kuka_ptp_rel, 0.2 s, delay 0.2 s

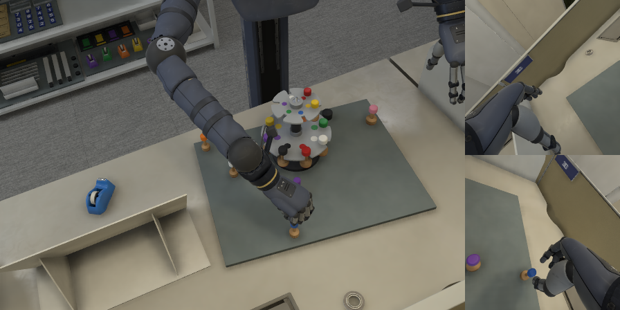R joints 82 26 -100 52 115 -43 -38, 700 -140 111, -1 0 -100, 61 79 0, 18, tips 14 24 124, 15 70 126, 6 44 74, -10 41 66, -22 39 60. L joints 62 46 -39 109 51 -97 41, 571 250 302, 0 0 -100, -100 0 0, 96, tips 15 12 123, 21 -106 124, 4 -106 125, -13 -107 122, -28 -104 102. Torso joints 680. Camera 1249 -313 1045, -63 6 -77, 21 97 -10

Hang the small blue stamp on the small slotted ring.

R: PTP_REL {A1 -0.12, A2 -0.04, A3 0.08, A4 -0.14, A5 0.01, A6 0.02, A7 -0.14}
R: GRIP(18.2)
L: PTP_REL {A1 0.02, A2 -0.01, A3 -0.01, A4 0.05, A5 -0.01, A6 -0.05, A7 0.04}
